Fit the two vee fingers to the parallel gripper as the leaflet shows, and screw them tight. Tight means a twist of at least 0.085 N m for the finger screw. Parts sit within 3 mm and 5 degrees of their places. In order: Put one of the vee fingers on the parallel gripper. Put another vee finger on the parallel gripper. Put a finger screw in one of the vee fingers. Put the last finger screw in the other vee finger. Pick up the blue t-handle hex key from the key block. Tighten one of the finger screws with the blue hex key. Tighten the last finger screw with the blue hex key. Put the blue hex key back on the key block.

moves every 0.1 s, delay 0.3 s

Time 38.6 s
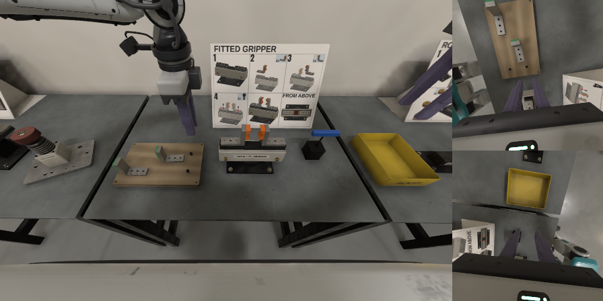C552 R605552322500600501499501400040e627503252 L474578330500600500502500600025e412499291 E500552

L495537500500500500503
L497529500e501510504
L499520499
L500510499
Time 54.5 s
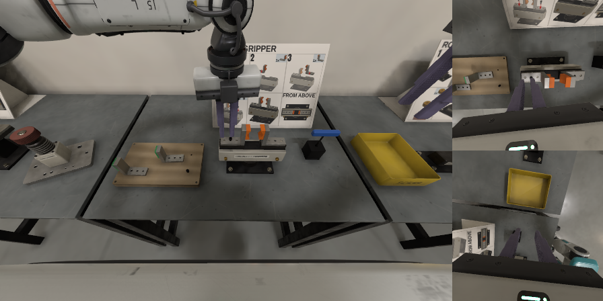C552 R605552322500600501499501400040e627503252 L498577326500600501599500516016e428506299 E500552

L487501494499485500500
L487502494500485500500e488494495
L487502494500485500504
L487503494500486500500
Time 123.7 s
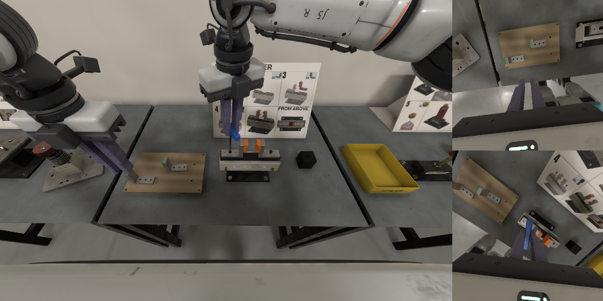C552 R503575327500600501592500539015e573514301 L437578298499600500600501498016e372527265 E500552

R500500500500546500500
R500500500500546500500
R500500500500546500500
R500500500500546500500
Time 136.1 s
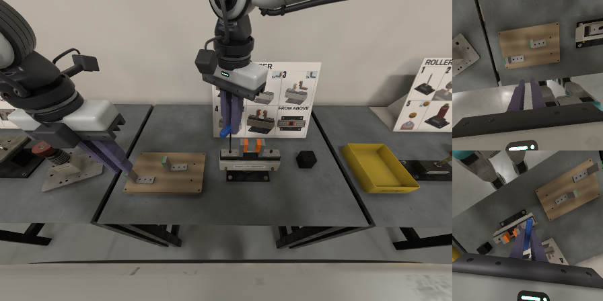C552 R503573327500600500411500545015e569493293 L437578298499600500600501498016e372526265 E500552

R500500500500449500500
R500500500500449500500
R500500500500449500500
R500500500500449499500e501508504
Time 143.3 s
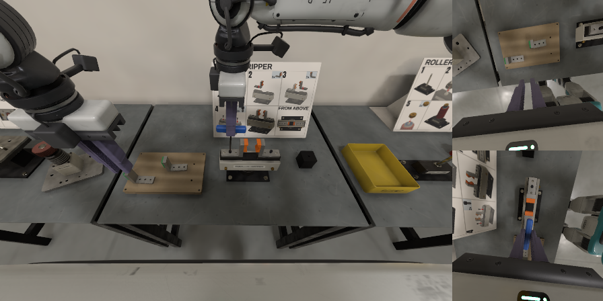C552 R503575327500600501495501400015e573506299 L437578298499600500600501498016e372526265 E500552

hold
hold
R500501500
R500501500500501500500
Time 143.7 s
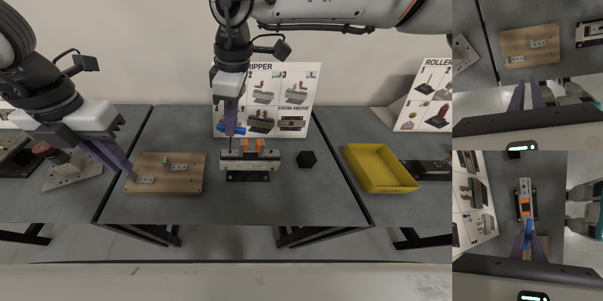C552 R503575328500600501474501403015e572505298 L437578298499600500600501498016e372526265 E500552

R500501500500511500500
R500501500500519500500
R500501500500515500500
hold
hold
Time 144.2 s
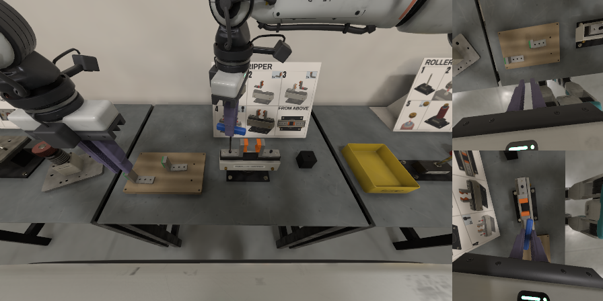C552 R503575328500600501464501407015e572504298 L437578298499600500600501498016e372526265 E500552

R500501500500511500500
R500501500500521500500
R500501500500515500500
hold
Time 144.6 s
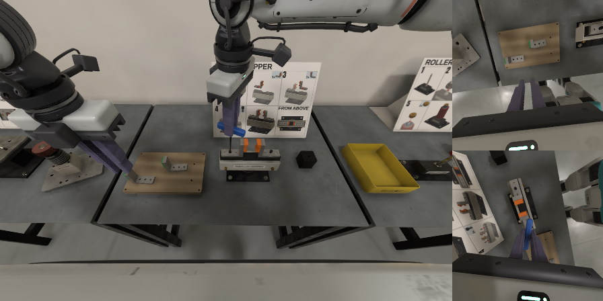C552 R503575328500600501453501412015e572503298 L437578298499600500600501498016e372526265 E500552

hold
R500501500500511500500
R500500500500521500500e498493497
R500500500500516500500
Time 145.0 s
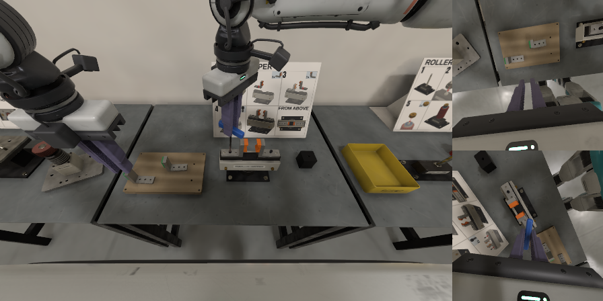C552 R503575328500600501438501422015e572503298 L437578298499600500600501498016e372526265 E500552

hold
hold
R500500500500511500500
R500501500499521500500
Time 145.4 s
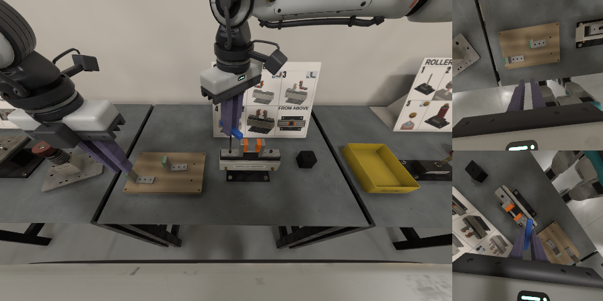C552 R503575328500600501423501437015e572501297 L437578298499600500600501498016e372526265 E500552

R500501500500516500500
hold
hold
hold
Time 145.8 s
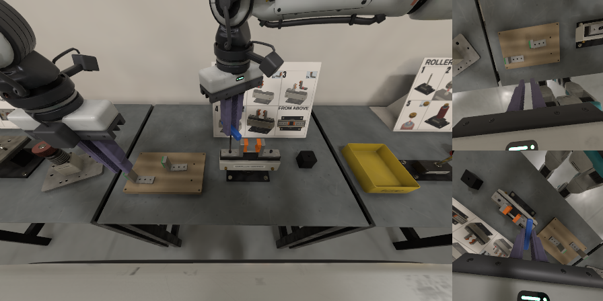C552 R503575328500600500412500452015e571500296 L437578298499600500600501498016e372526265 E500552

R500500500499511500500
R500500500499521500500
R500500500500516500500
hold
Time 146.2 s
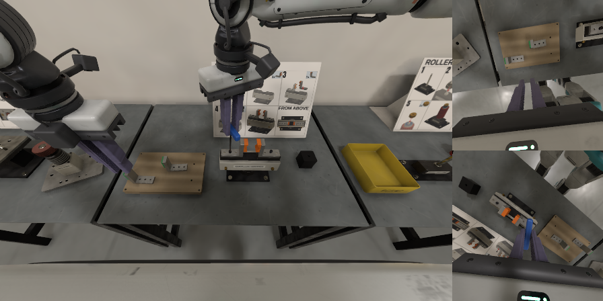C552 R503575328500600501411501454015e571500296 L437578298499600500600501498016e372526265 E500552

hold
hold
R500500500500512500500
R500500500500521500500
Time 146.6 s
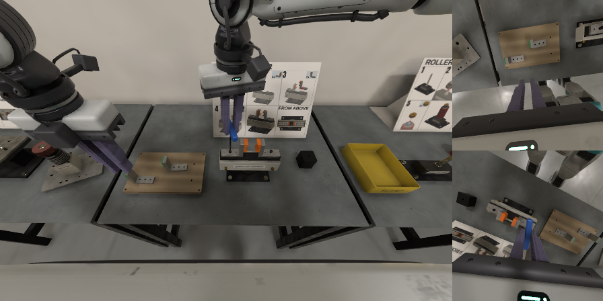C552 R503575328500600501404500473015e571499296 L437578298499600500600501498016e372526265 E500552

R500500500500515500500
R500500500500506500500
hold
hold
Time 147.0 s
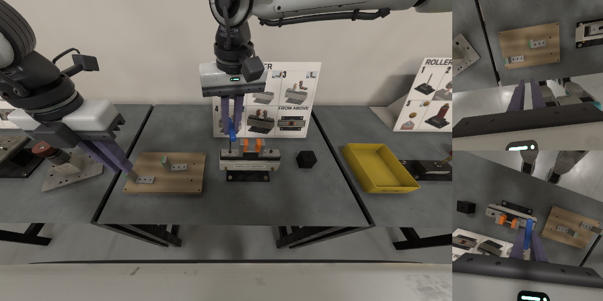C552 R503575328500600500401500489015e571498295 L437578298499600500600501498016e372526265 E500552

R500500499500511500500
R500501499500521500500
R500501500500515500500
R500501500499505500500
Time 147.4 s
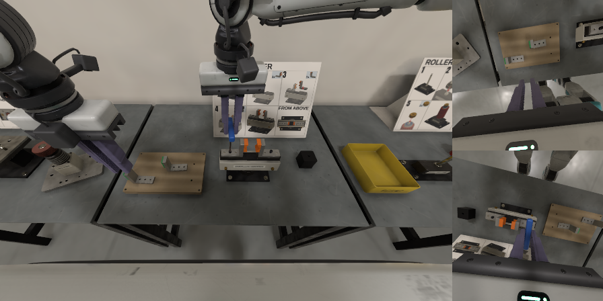C552 R503575328500600500400500494015e570498295 L437578298499600500600501498016e372526265 E500552

hold
hold
R500500499500512500500e497494497
R500500499500521500500
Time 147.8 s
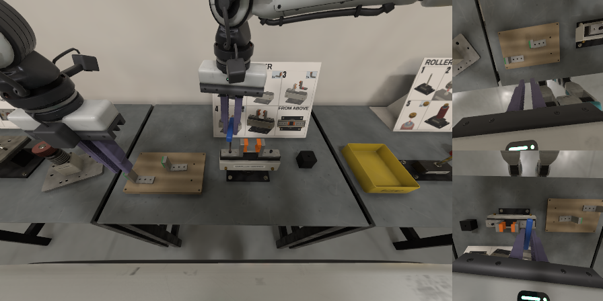C552 R503575328500600500401500515015e570497295 L437578298499600500600501498016e372526265 E500552

R500500500500515500500
hold
R500500500499501500500
hold
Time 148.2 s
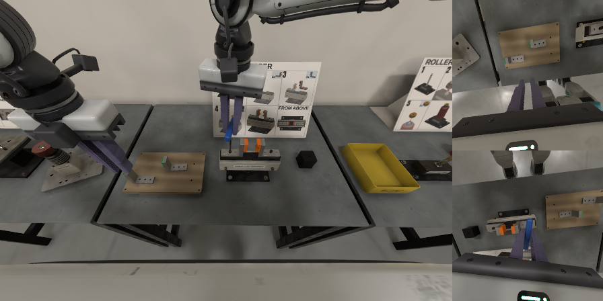C552 R503575328500600501406500533015e569494294 L437578298499600500600501498016e372526265 E500552

hold
R500500499500512500500
R500501499500521500500
R500501500500516500500
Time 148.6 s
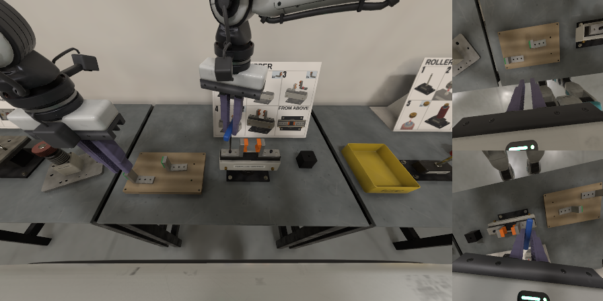C552 R503575328500600500406500535015e569495294 L437578298499600500600501498016e372526265 E500552

hold
hold
R500501500499511500500
R500500500500521500500
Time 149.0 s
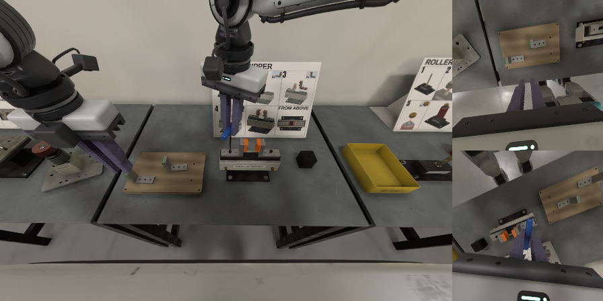C552 R503575328500600501415500553015e569493293 L437578298499600500600501498016e372526265 E500552

R500500500500516500500
hold
hold
R500500500500512500500
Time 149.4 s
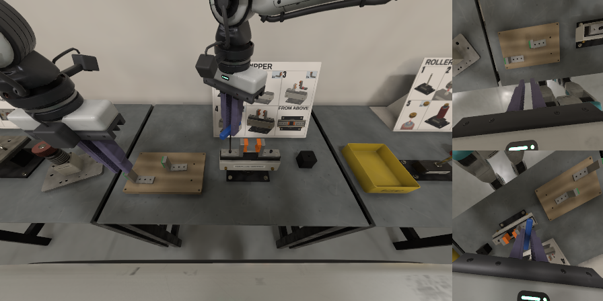C552 R503575327500600500425500566015e568492292 L437578298499600500600501498016e372526265 E500552

R500501499500522500500
R500501499500516500500
hold
hold
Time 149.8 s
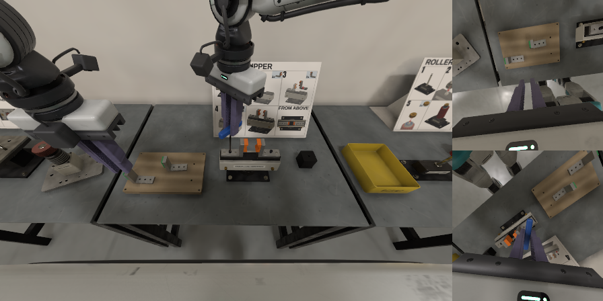C552 R503575328500600500437500578015e567491292 L437578298499600500600501498016e372526265 E500552

hold
hold
hold
hold
hold
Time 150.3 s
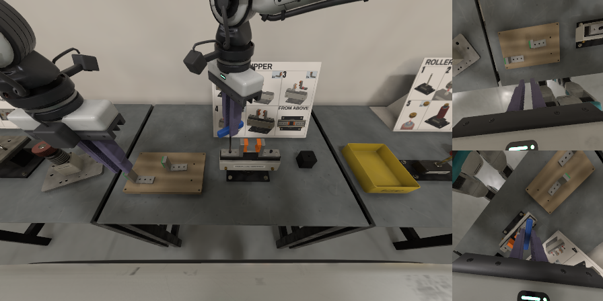C552 R503575327500600500445500583015e567490291 L437578298499600500600501498016e372526265 E500552

hold
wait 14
R500501500500502500500
R500500500500511500500
R500500500500519500500
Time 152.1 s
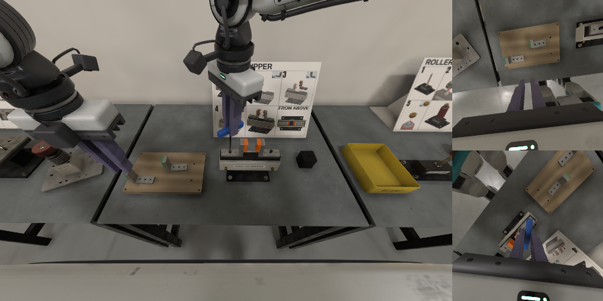C552 R503575327500600500445500583015e567490291 L437578298499600500600501498016e372526265 E500552

R499500500500514500500
hold
R500500500499501500500
hold
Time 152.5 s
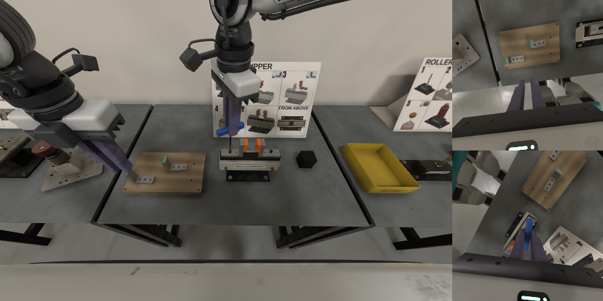C552 R503575327500600501461499592015e566489291 L437578298499600500600501498016e372526265 E500552

hold
R500500499500511500500
R500500500500520500500
R500500500500515500500
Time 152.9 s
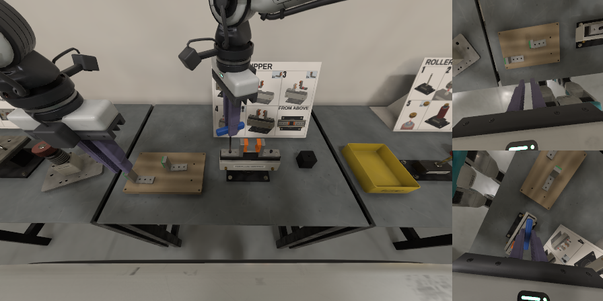C552 R503575327500600500462500592015e566489291 L437578298499600500600501498016e372526265 E500552

hold
hold
R500500500500511500500
R500500500500520500500
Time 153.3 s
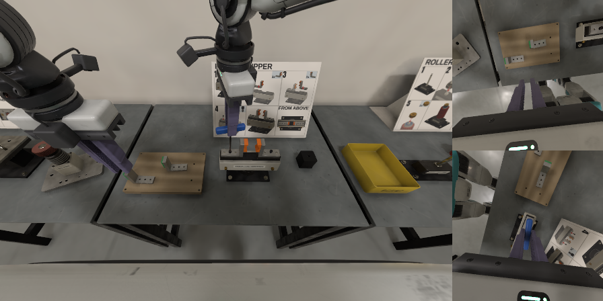C552 R503575327500600500480500598015e566488290 L437578298499600500600501498016e372526265 E500552

R499500500500515499500
R499500500500506499500
hold
hold
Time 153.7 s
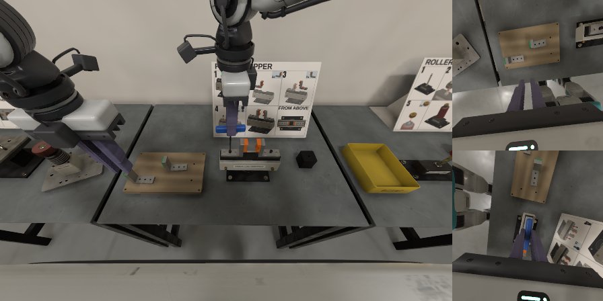C552 R503575327500600500497500600015e565487289 L437578298499600500600501498016e372526265 E500552

R500500500500511500500
R500500500500520500500
R500500500500515500500
hold
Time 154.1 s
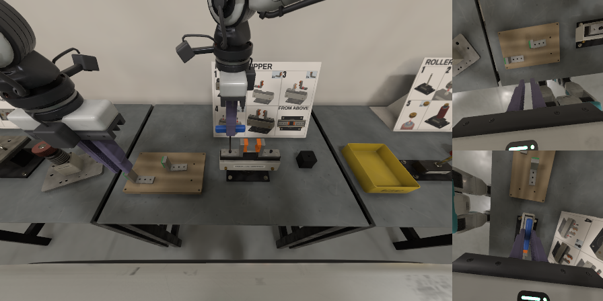C552 R503575327500600500505500600015e564486289 L437578298499600500600501498016e372526265 E500552

hold
R500500500500501500500
hold
hold
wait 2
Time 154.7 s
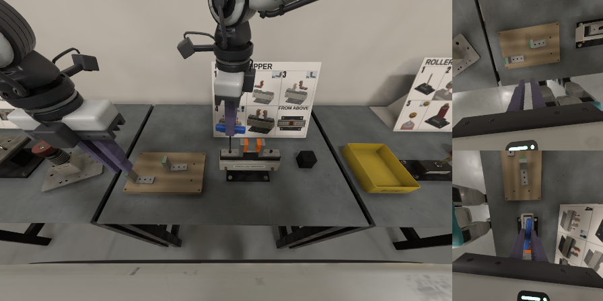C552 R503575327500600500518500598015e563485288 L437578298499600500600501498016e372526265 E500552

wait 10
R500500500500507500500
R500501500500513500500
R500501500500510500500
hold
hold
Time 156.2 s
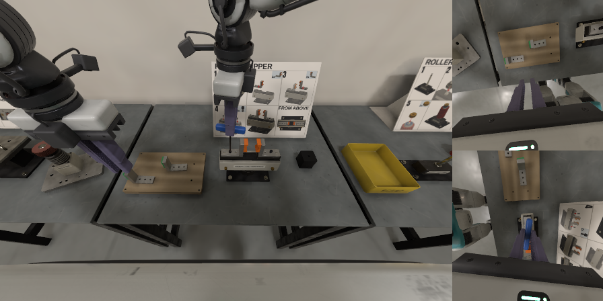C552 R503575327500600500524500597015e563485288 L437578298499600500600501498016e372526265 E500552

hold
hold
hold
hold
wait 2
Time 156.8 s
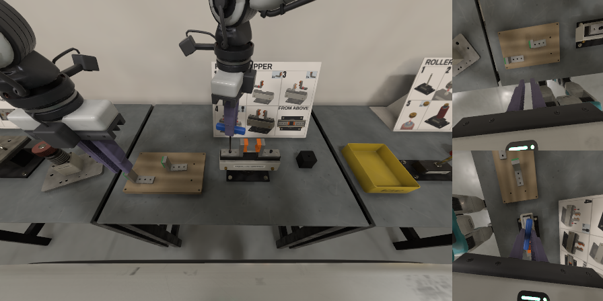C552 R503575327500600500530500595016e563485287 L437578298499600500600501498016e372526265 E500552

hold
hold
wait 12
R500500500500501500506
R500500500500498500500
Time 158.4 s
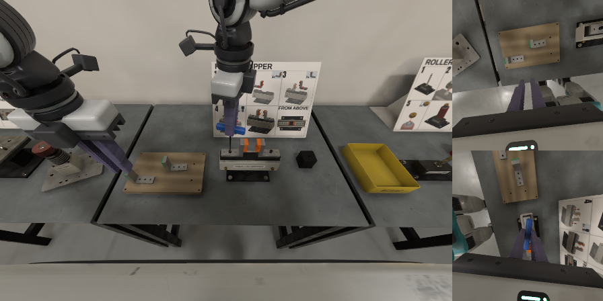C552 R503575327500600500530500596016e563485287 L437578298499600500600501498016e372526265 E500552

R500500500500496500500
R499500500500496500500
hold
R500499500
R500497500500500500500
R500495500
